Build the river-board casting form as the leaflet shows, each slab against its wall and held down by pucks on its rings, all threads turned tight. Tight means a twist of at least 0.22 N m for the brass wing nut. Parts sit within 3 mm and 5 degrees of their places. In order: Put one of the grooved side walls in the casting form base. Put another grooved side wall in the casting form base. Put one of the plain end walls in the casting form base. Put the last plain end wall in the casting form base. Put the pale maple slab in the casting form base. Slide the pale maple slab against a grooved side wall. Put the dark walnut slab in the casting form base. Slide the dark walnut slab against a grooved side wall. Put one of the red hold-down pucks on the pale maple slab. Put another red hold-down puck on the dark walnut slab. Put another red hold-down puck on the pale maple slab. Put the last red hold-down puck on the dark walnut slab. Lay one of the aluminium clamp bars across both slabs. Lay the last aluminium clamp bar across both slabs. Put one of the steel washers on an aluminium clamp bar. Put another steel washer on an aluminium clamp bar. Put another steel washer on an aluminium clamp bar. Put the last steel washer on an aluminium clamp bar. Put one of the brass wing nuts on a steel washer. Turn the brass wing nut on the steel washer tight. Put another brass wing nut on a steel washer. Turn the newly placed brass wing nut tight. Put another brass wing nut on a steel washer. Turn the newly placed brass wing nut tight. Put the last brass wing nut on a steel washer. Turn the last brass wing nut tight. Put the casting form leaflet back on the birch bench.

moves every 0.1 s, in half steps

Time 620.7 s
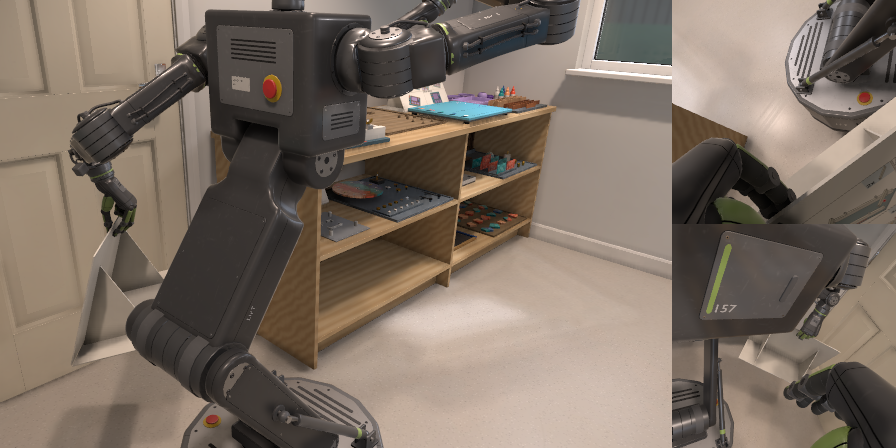C521 R539521557500599487400500497096t516488623i521604625m504606626r487607622l472603603e595493504 L360631568471596496405471489000t515459624i523447625m506447625r491460561l480462554e385556509

hold
hold
hold
hold
hold
hold
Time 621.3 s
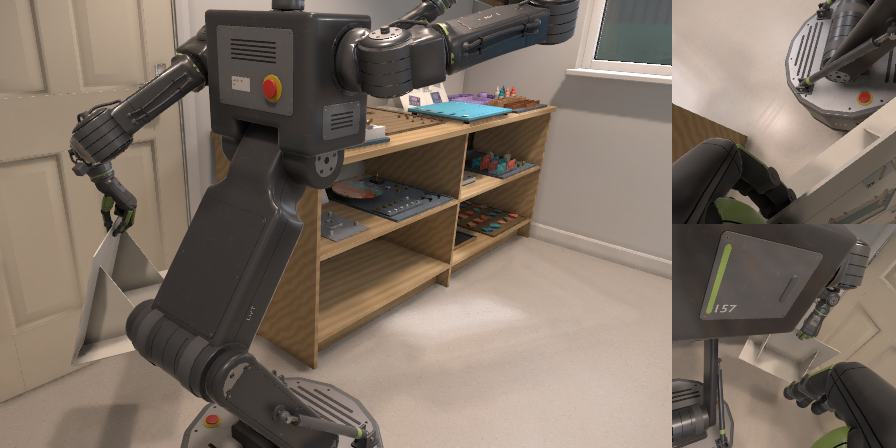C521 R539521557500599487400500497096t516488623i521604625m504606626r487607622l472603603e595493504 L360631568471596496405471489000t515459624i523447625m506447625r491460561l480462554e385556509

hold
hold
hold
hold
hold
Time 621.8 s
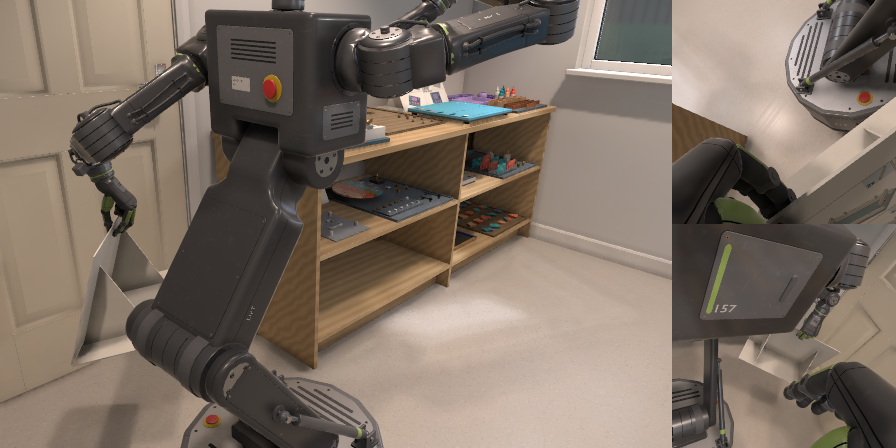C521 R539521557500599487400500497096t516488623i521604625m504606626r487607622l472603603e595493504 L360631568471596496405471489000t515459624i523447625m506447625r491460561l480462554e385556509

hold
hold
hold
hold
hold
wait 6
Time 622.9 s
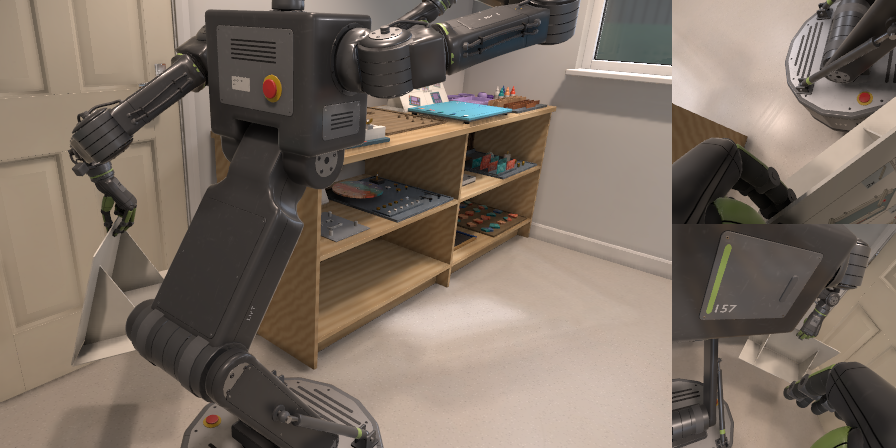C521 R539521557500599487400500497096t516488623i521604625m504606626r487607622l472603603e595493504 L360631568471596496405471489000t515459624i523447625m506447625r491460561l480462554e385556509

hold
L501486512500494500500e503512506
L499476526500488500500e506522515
R502498500 L496466536502482500500e500516518
L495462544502478500500
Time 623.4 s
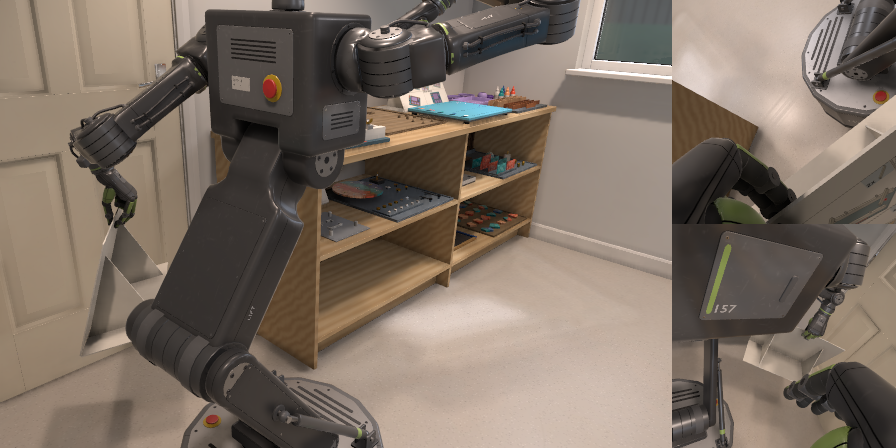C521 R539521557500599487400500497096t516488623i521604625m504606626r487607622l472603603e595493503 L359626573472596494407471479000t515459624i523447625m506447625r491460561l480462554e386559512

L495460546500476502500
L495460546500476502500
L493460546500478500500
L495460544500478500500
L495460544502476502500e497520532
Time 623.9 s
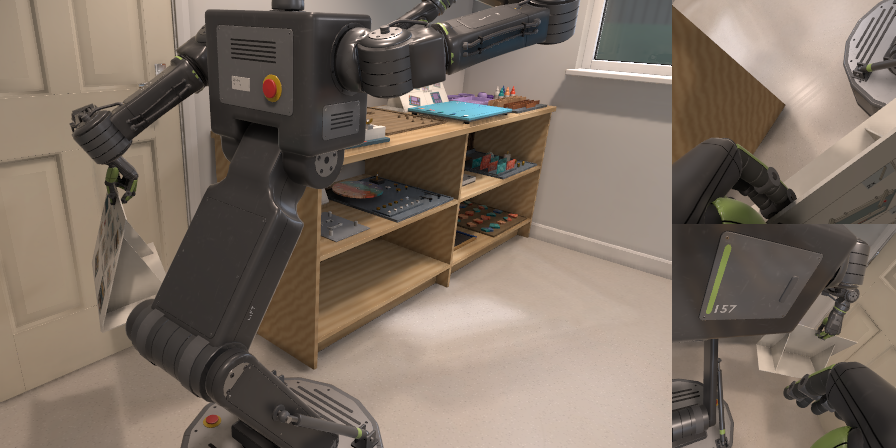C521 R539521557500599487400500497096t516488623i521604625m504606626r487607622l472603603e595493504 L357616586474596487414471459000t515459624i523447625m506447625r491460561l480462554e381559519

L495460544502476502500e502526536
L495460544500476500500e492512537
L493460546500478500500
L495460544500478500500
L498458540502476502500
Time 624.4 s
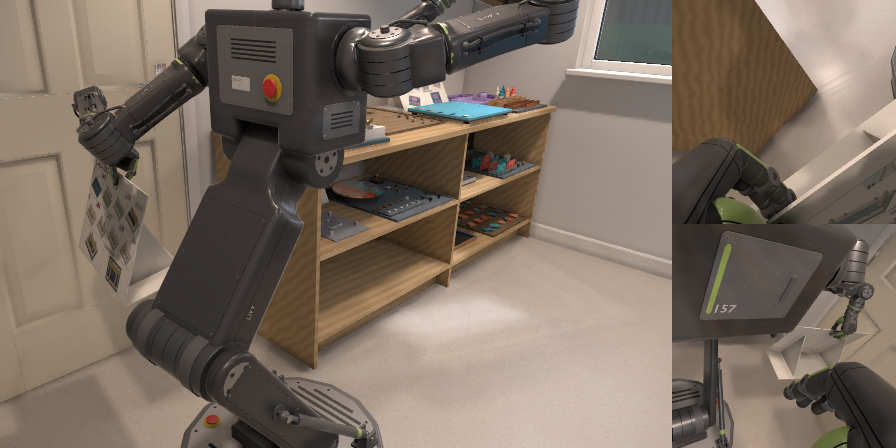C521 R539521557500599487400500497096t516488623i521604625m504606626r487607622l472603603e595493504 L355606598477596482425471441000t515459624i523447625m506447625r491460561l480462554e379562528

L498458538502476502500
L498458538500478500500
L498460536500478500500
L500460534500478502500
L501458532500476502500
